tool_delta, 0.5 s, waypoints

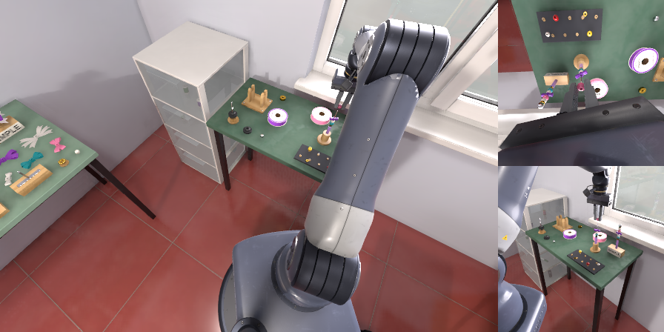R 327 553 605, 0 100 0, -95 0 30, 15. Base. Camera 755, 0 85 53, 100 0 0

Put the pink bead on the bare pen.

R500500510500500500493 B500500500
